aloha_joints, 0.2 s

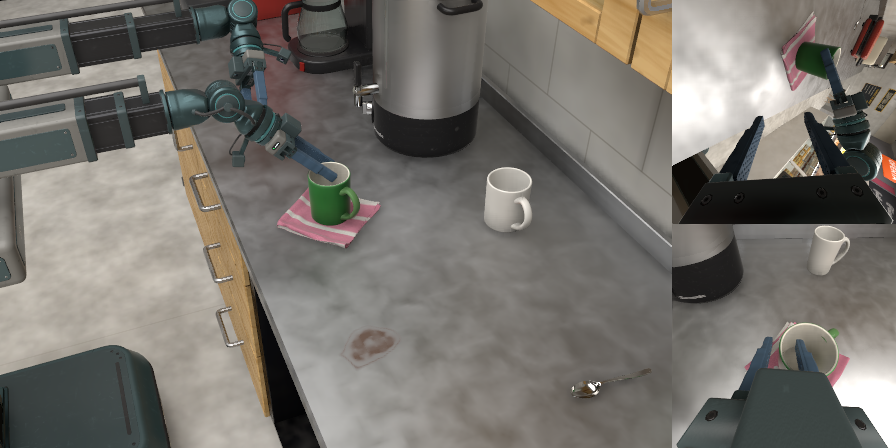R joints 2 44 44 -13 -44 17, 709 -230 88, 71 -18 -68, -24 -97 0, 34. L joints -2 105 100 55 -96 -161, 622 -48 115, -14 -81 -56, 29 -58 76, 59. Torso joints 641. Camera 351 -1346 890, 24 74 -62, 94 -34 -4
[-0.040, 0.105, 0.100, 0.968, -1.682, -2.817, 0.74, 0.035, 0.044, 0.044, -0.223, -0.766, 0.302, 0.42, 0.641]

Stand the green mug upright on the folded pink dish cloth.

[-0.040, 0.105, 0.100, 0.968, -1.683, -2.818, 0.74, 0.027, 0.034, 0.034, -0.263, -0.698, 0.339, 0.42, 0.641]
